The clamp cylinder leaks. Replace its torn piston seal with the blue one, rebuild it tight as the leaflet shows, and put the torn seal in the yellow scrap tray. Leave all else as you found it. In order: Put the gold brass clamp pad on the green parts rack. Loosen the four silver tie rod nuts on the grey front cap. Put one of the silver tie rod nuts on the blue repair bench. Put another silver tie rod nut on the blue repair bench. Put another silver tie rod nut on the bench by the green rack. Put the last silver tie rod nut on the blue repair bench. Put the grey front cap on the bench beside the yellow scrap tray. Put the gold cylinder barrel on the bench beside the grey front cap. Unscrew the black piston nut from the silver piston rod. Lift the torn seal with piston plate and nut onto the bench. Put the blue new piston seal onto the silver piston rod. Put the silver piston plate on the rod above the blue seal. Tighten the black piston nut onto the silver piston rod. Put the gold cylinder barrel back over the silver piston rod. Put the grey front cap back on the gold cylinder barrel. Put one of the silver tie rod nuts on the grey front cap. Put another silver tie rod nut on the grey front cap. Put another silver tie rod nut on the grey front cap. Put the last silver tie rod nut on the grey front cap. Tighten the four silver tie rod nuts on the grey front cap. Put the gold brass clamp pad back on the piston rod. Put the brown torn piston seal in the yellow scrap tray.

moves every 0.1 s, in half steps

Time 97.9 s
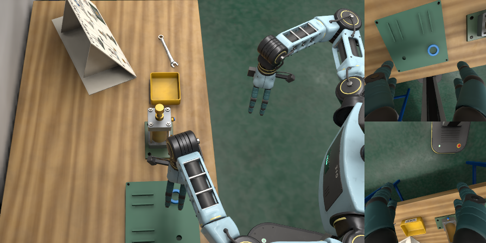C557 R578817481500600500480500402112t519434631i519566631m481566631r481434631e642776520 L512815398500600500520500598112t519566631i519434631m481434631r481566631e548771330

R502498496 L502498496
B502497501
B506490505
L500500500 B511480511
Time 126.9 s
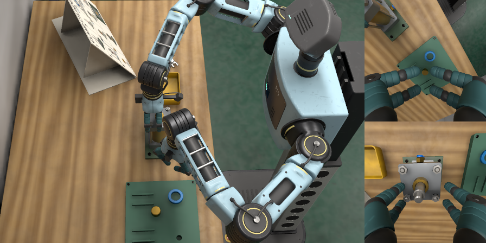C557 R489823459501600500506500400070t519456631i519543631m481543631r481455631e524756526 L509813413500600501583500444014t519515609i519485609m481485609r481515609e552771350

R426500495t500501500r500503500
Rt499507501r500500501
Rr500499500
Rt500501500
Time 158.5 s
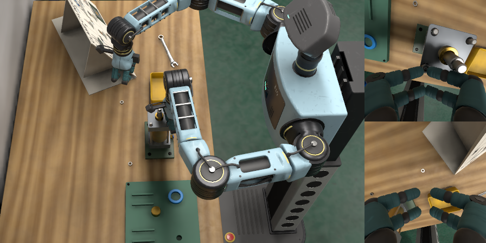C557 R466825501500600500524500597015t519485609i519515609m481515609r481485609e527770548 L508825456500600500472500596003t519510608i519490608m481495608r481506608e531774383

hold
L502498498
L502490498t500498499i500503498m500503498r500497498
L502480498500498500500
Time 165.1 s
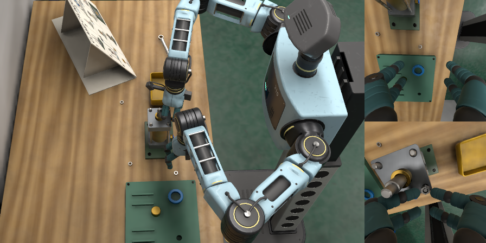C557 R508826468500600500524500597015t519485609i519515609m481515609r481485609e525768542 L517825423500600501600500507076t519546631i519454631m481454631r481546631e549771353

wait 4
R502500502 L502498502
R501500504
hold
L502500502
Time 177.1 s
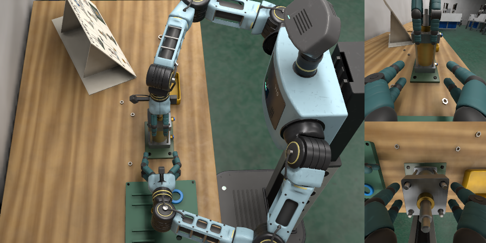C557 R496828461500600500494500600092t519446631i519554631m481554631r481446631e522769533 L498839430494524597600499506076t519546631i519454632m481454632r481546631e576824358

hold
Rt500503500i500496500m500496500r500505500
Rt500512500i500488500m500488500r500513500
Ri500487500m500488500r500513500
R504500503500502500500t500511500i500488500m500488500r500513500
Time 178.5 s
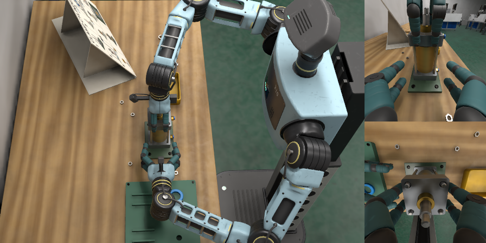C557 R496827462500600500494500600069t519458631i519543631m481543631r481458631e523768533 L498839438494524597600499506076t519546631i519454632m481454632r481546631e574825361

R504428503 L497496605
R504402503 L499496596
R507392506 L500498582
R529408526 L500498559
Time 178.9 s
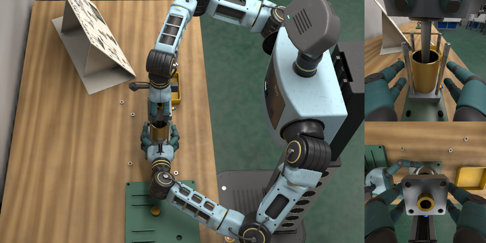C557 R497810462500600500495500600069t519458631i519543631m481543631r481458631e523762533 L497839456495524597600499506076t519546631i519454632m481454632r481546631e569828368

R557442552 L500498541
R580478578 L501498523
R592502590
R592530590 L503500505500500502500
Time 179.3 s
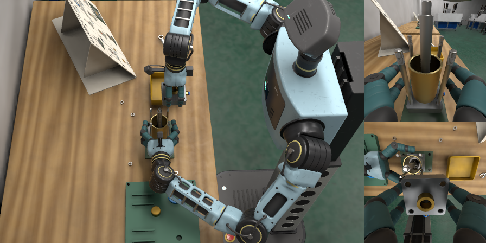C557 R507806472499600500494500600069t519458631i519543631m481543631r481458631e528760546 L496839460494524597600499506076t519546631i519454632m481454632r481546631e568829371

R584556580
R565586560e533538570 L502498500
R548608543e523542548
R535622530e514550531
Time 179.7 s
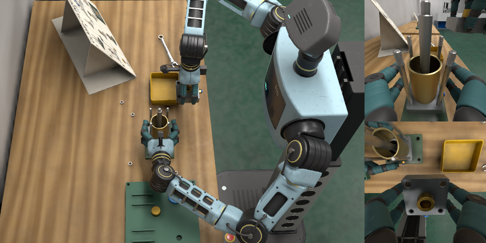C557 R519822485500600500494500600069t519458631i519543631m481543631r481458631e534765559 L497839460494524597600500506076t519546631i519454632m481454632r481546631e568829371

R532626525e511554525
R530622524e510552518
R528616524e510546518
R524602521
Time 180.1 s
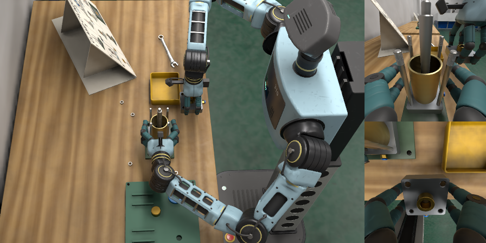C557 R524843489500600500494500600069t519458631i519543631m481543631r481458631e536774563 L497839460494524597600500506076t519546631i519454632m481454632r481546631e568829371

R521588517
R514572509
R509558504
R506540501
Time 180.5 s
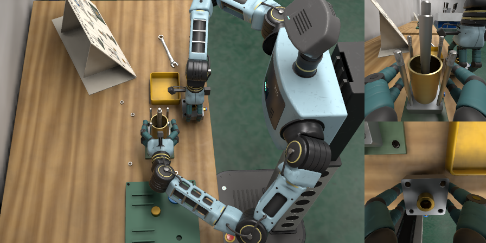C557 R526855490500600500494500600069t519458631i519543631m481543631r481458631e536780563 L496839460494524597600500506076t519546631i519454632m481454632r481546631e567829371

R504524501
hold
hold
R502498500
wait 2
R502500500t500516499i500475497m500475497r500525497
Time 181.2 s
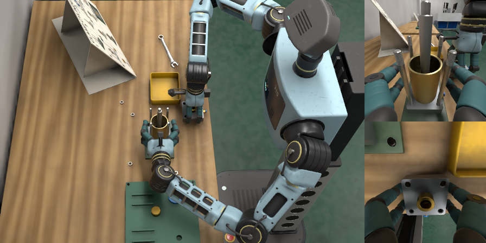C557 R526858490500600500494500600070t519458631i519543631m481543631r481458631e536782563 L497839460494524597600500506076t519546631i519454632m481454632r481546631e567829371

R502500500500498500500t500501500i500501500m500501500r500501500
Rt500498500i500502500m500502500r500498500
R502498500t500496500i500504500m500504500r500496500
R502484500t500491500i500508500m500508500r500491500
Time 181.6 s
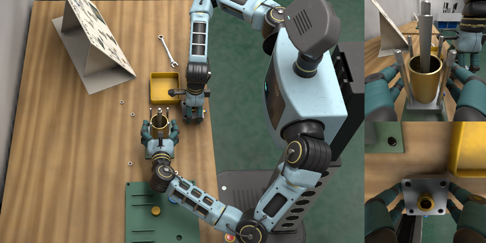C557 R526858490500600500494500600075t519455631i519546631m481547631r481455631e536782563 L497839460494524597600500506076t519546631i519454632m481454632r481546631e567829371

R502466500t500491500i500508500m500508500r500491500
R502442500500486502500t500495500i500504500m500504500r500494500
R504424501500466502500t500499500r500498500
R504412503500436500500
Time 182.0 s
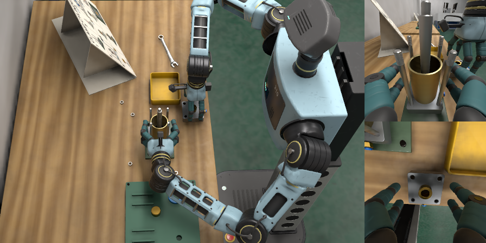C557 R526848491499600500483500598089t519447631i519552631m481553631r481448631e537779564 L497839460494524597600500506076t519546631i519454632m481454632r481546631e567829371

R505410503500414500500
R505408503500398498500e507454506
R505410503500392498500
R505408505502390498500
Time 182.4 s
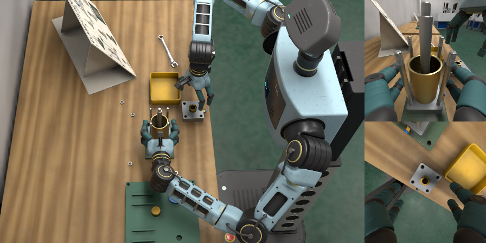C557 R526835491500600500437500578089t519447631i519552631m481553631r481448631e539771566 L496839460494524597600500506076t519546631i519454632m481454632r481546631e568828371

R507412504500390500500
R505414503500396500500
R505422503500406500500
R503434505502420500500
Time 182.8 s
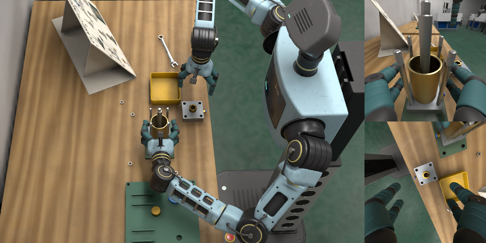C557 R527819492499600499402500522089t519447631i519552631m481553631r481448631e541766568 L497839460494524597600500506076t519546631i519454632m481454632r481546631e568828371

R504448503502436498500
R504464501502454498500e501482496
R502476500500470498500
R502486500
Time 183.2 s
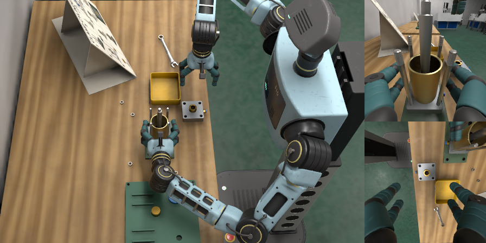C557 R527813492500600500400500496089t519447631i519552631m481553631r481448631e541763567 L497839460494524597600500506076t519546631i519454632m481454632r481546631e567829371

R502494500500494500500
hold
hold
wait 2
R501498515 Lt500488500i500511500m500510500r500489500
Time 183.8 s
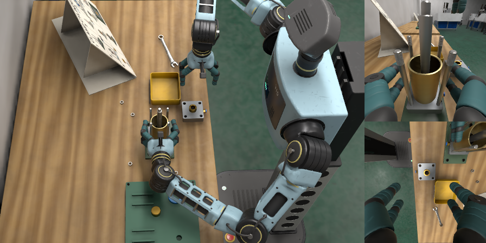C557 R527812492500600500400500493089t519447631i519552631m481553631r481448631e541763567 L497839460494524597600500506076t519546631i519454632m481454632r481546631e567829371

R501498533 L500500500
R500498549 Lt500488500i500511500m500510500r500489500
R500500557 Lt500488500i500511500m500511500r500489500
R500500549 Lt500501500i500512500m500512500r500488500
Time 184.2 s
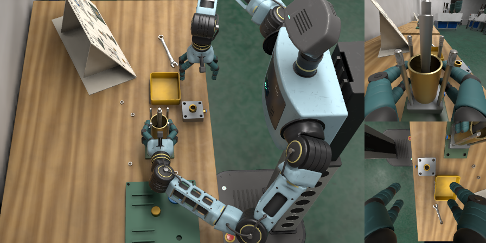C557 R527812499500600500400500493089t519447631i519552631m481553631r481448631e547765573 L496839460494524597600500506053t519534631i519465632m481464632r481534632e567829371

R499500535 Lt500498499i500505499m500504499r500496499
Lt500490498i500514497m500513497r500487497
Lt500482496i500522494m500521494r500476493
R502498500 Lt500481496i500526493m500525494r500473493
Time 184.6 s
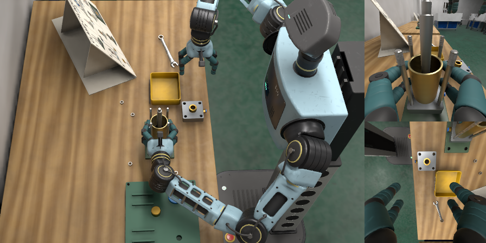C557 R527812504500600500400500493089t519447631i519552631m481553631r481448631e550766576 L496839460494524597600500506051t519534631i519466632m481466631r481534631e567829371

Lr500474493
Lm500525494
L502498500
L502488500
L502476500
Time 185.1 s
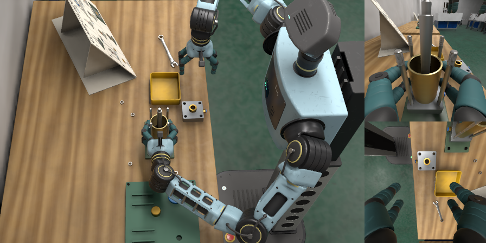C557 R527812504500600500400500493089t519447631i519552631m481553631r481448631e550766576 L496839460494524597600500506050t519533631i519466632m481466631r481533631e567829371

L502454498
L502436498
L502412498
L502394500
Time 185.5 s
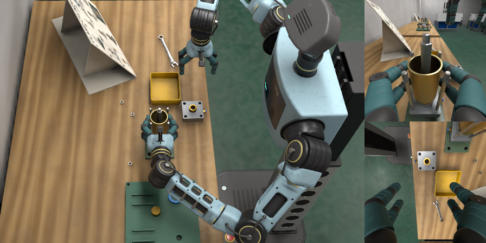C557 R527812504500600500400500493089t519447631i519552631m481553631r481448631e550766576 L496830460494524597600500506050t519533631i519466631m481466631r481533631e565826369

L502378500
L502370498
L502366498
L508368500
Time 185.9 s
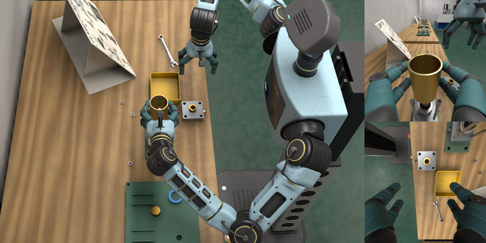C557 R527812504500600500400500493089t519447631i519552631m481553631r481448631e550766576 L496808460494524597600500506050t519533631i519466631m481466631r481533631e559820366

L538390506
L571418511
L603454513
L620486514
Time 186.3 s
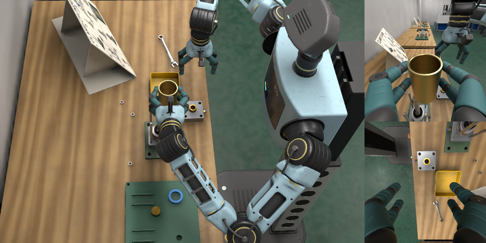C557 R526812504500600500400500493089t519447631i519552631m481553631r481448631e550766576 L503794461494525597600500506050t519533631i519466631m481466631r481533631e558815362

L609534514
L587576512
L559610510
L542624506
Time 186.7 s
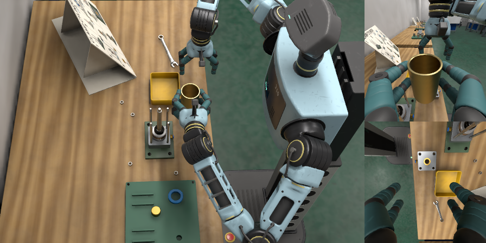C557 R527812504500600500400500493089t519447631i519552631m481553631r481448631e550766576 L521802464493524597600500507050t519533631i519466631m481466631r481533631e570819357

L534630505
L530630504
L528626504
L526620503
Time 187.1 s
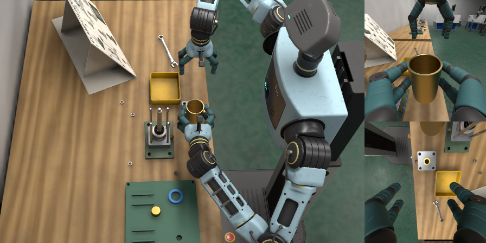C557 R527812504500600500400500493089t519447631i519552631m481553631r481448631e550766576 L526825465494523597600500506050t519533631i519466631m481466631r481533631e581825357

L524608503
R502500500 L520594502
L514574501
L508560500
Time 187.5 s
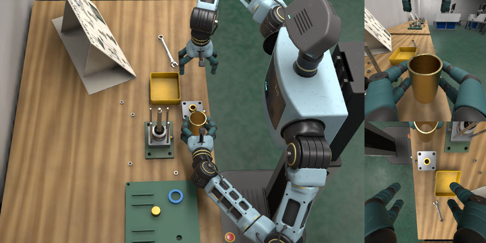C557 R527812504500600500400500493089t519447631i519552631m481553631r481448631e550766576 L529842465494523597600500506050t519533631i519466631m481466631r481533631e588828359

L506542499
L504526499
L502512498
hold
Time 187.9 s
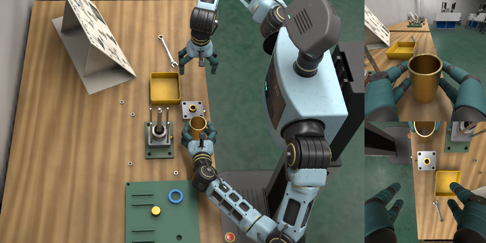C557 R527812504500600500400500493089t519447631i519552631m481553631r481448631e550766576 L529847465494524597600500506050t519533631i519466631m481466631r481533631e589830361

hold
hold
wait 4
R493498486t500512500i500488500m500488500r500512500 Lt500491499i500514498m500513498r500487498
R479496471 L502500498t499500500i500499500m500499500r500500499
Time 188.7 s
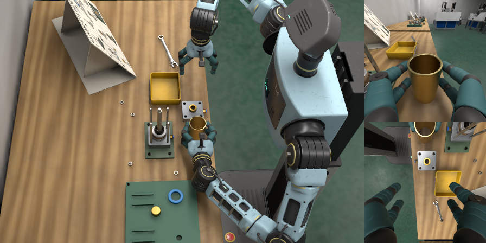C557 R526812503500600500400500493084t519450631i519550631m481550631r481450631e550766575 L529848465494524597600500506050t519533631i519466632m481466631r481533631e589830361

R459494449t500512500i500488500m500488500r500511500 Lt500502500i500498500m500498500r500502500
R445492430t500512500i500488500m500489500r500511500 L501500496t500504500i500496500m500496500r500504500
R431490410t500512500i500488500m500488500r500512500 L501498486t500510500i500491500m500491500r500510500
R421490398t500512500i500488500m500488500r500512500e422480402 L504498472t500512500i500490500m500490500r500511500
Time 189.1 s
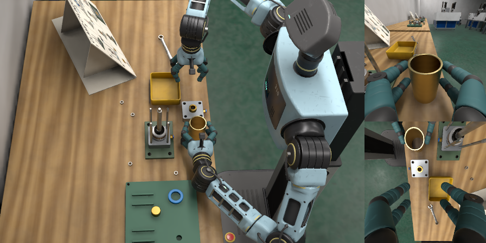C557 R519811495501600500400501493056t519465631i519537631m481537631r481463631e539764566 L529848465494524597600500506058t518536631i519463632m481463631r481536631e589829360

R416490391t500512500i500488500m500488500r500512500e428480393 L505498454t500508500i500493500m500493500r500508500
R414490391t500505500i500489500m500488500r500512500 L505500444t500502500i500497499m500497500r500503500
R419492398t500505500i500495500m500494500r500506500 L505500444
R429500410t500501500 L505500454
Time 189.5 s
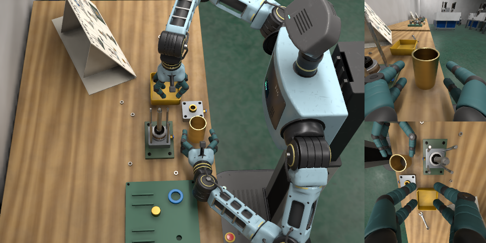C557 R503809475501600501400501493030t519477631i519523631m481523631r481477631e528761547 L530848456494524597600500506075t518545631i519455631m481455631r481545631e593826356

R450522437t500507498i500491497m500491497r500509497 L504498472
R473540464t500501500i500499500m500498500r500502500
R490544488t500506498i500490497m500490497r500510497
R498534500t500499501i500502501m500502501r500498501
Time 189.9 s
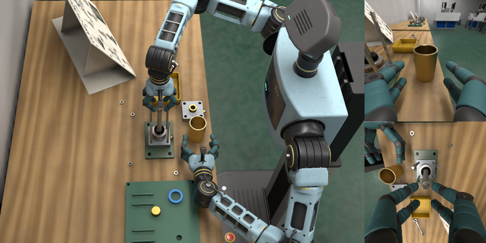C557 R496815466501600501400501493021t519481630i519518630m481518630r481482630e524763537 L530847452494524597600500506074t518545631i519455631m481455631r481545631e594824354

R502518502i500502501
L502500500
hold
R502500500
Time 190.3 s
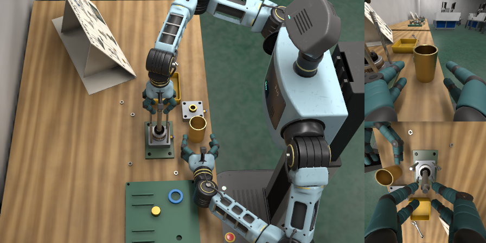C557 R496817466500600500400500493023t519480631i519520631m481520631r481480631e524764538 L530848452494524597600500506074t518545631i519455631m481455631r481545631e594824354

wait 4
L504500503
hold
hold
Rt500505500i500495500m500495500r500505500 L494494491500486500500t500488500i500512500m500511500r500488500
L484488478502472500500i500513500
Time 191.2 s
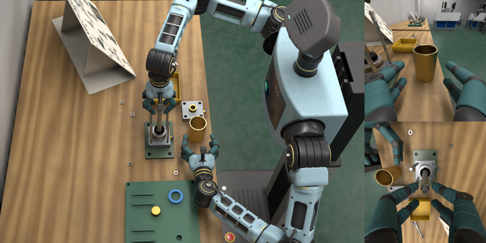C557 R496817466500600500400500493022t519481631i519519631m481519631r481481631e524764538 L530848452493524597600500507069t518542631i519457631m481457632r481543631e595824354

Rt500505500i500495500m500495500r500505500 L479486471504462501500t500488500i500512500m500511500r500488500
Rt500505500i500495500m500495500r500505500 L477484473504458501500t500488500i500512500m500511500r500488500
Rt500500499i500495500m500495500r500505500 L475486481504458501500t500488500i500512500m500512500r500488500
Rt500499500i500500499m500495500r500505500 L474486488504458501500t500488500i500512500m500512500r500488500
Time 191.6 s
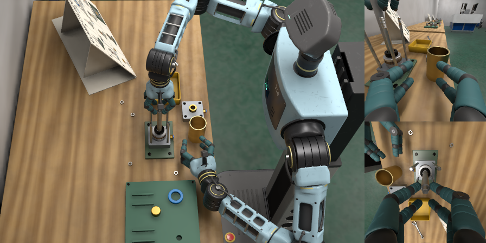C557 R496817466500600500400500493014t519486631i519515632m481513631r481487631e524764538 L525845447471522593595500530037t518526631i519472631m481471632r481527631e602821351

Rm500495500r500505500 L472486496504458503500t500489500i500512500m500513500r500488500
Ri500500499m500495500r500505500 L471486500502458502500t500495500i500505500m500507500r500494500e500488490
Rm500495500r500505500 L470484508504458503500t500496500i500505500m500507500r500494500e498504502
Rt500506498i500493498m500493497r500507497 L469480514505460503500t500497499i500504499m500505498r500495498e526540542
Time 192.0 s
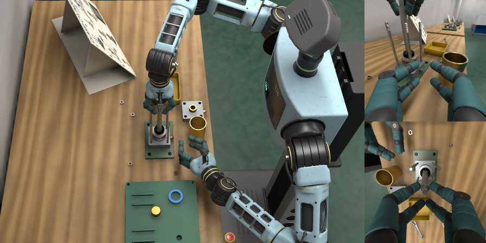C557 R496817466500600500400500493015t519484631i519515631m481508631r481492631e524764538 L520844447451521585587500550019t518517631i519481631m481481632r481518631e603819350

Rt500517492i500477489m500479487r500522487 L465480519505462503500t500492497i500511496m500512495r500489495e557576591
Rt500525486i500464478m500467475r500533475 L460482518504464503500t501500500i500502500m500501500r500499500
Rt500527484i500462473m500465471r500536471 L458490518500468502500t500502501
Rt500526485i500462473 L457494520500476500500
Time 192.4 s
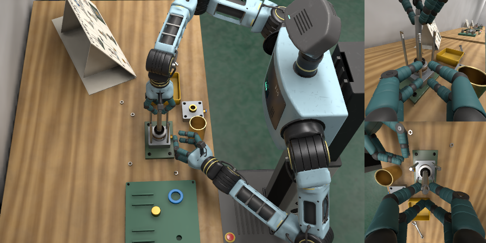C557 R496817466500600500400500493010t519488630i519513630m481505630r481495630e524765538 L513840449434517573574500567009t519513630i519488630m481488630r481512629e612832366

L459496522500488500500
L460498526500500500500
L462498527500512500500r500501500
L464500527500522500500
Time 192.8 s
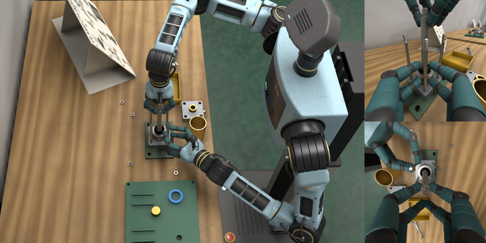C557 R496817466500600500400500493009t519488630i519513630m481504630r481495630e524765537 L505840453430517569570500571013t518515631i519486631m481485631r481514631e608838375

L466500526500530500500
L469500522500534500500
L477500514498526500500
L484500507498516500500
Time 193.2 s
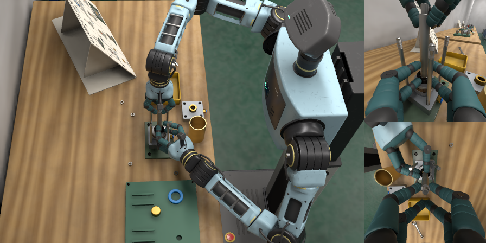C557 R496817466500600500400500493009t519488630i519513630m481504630r481495630e524764538 L499840458443517580582500558013t518515631i519485631m481486631r481515631e590833366

L494498509
hold
hold
Lm500497502r500498500
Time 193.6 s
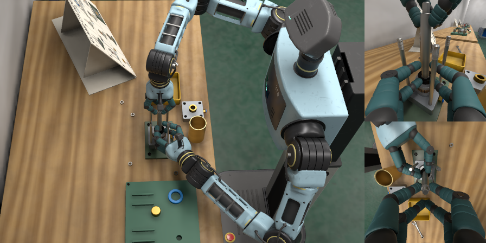C557 R496817466500600500400500494009t519488630i519513630m481504630r481495630e524765538 L499840458445518582583500556013t518515631i519485631m481487630r481516631e588832364

R503496505 L498498512m500496502
L500500512502494500500
L501498515502486500500m500495502r500498500
L503498515502478502500
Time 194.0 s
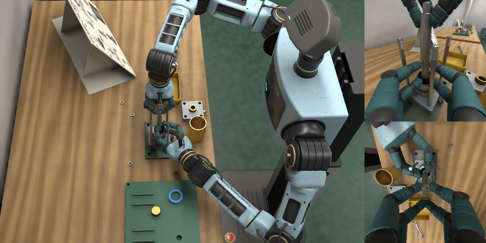C557 R496817466500600500400500494009t519488630i519513630m481504630r481495630e524765538 L499840458442518579581500559013t518515631i519485631m481486630r481515631e590833366

L503498515502472502500r500498500
L501498515502470502500m500496502
L499498514502468500500m500496503
Rt500524486i500461472 L499498514502470500500r500500501
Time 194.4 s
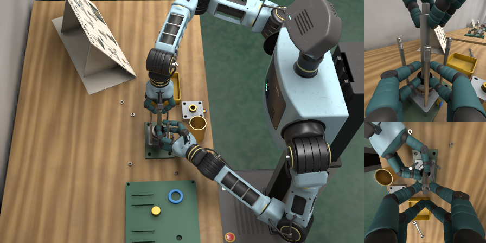C557 R496817467500600500400500494009t519488630i519513630m481504630r481495630e524765538 L500840459429518569570500572013t518515631i519485631m481483632r481515631e601840379

L498500512500474500500m500498502
L498500508500482502500m500500501
hold
Lm500502500
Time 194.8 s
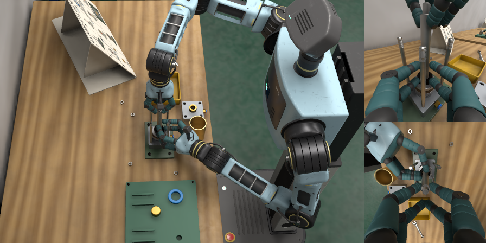C557 R496817467500600500400500494009t519488630i519513630m481504630r481495630e524765538 L500840459423518561562500578013t518515631i519485631m481481633r481515631e609842391

L495500505m500503499
Lm500504499
R502498500498502500500 L495500505502502500500
R504498501498510500500 L495500505502506500500m500504499
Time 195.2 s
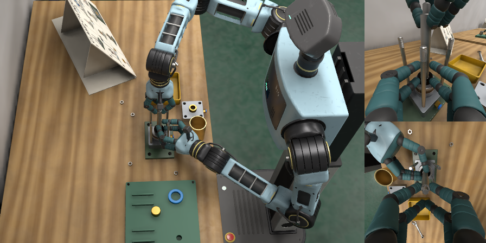C557 R496817467500600500400500494009t519488630i519513630m481504630r481495630e524765538 L500840459423518562562500578013t518515631i519485631m481482632r481516631e609842391

R506496501498524500500 L495500503502510502500m500505499
R508496502500536500500 L495500503500510502500r500497500
R508496500500548500500 Lm500506499
R513496498500562500500
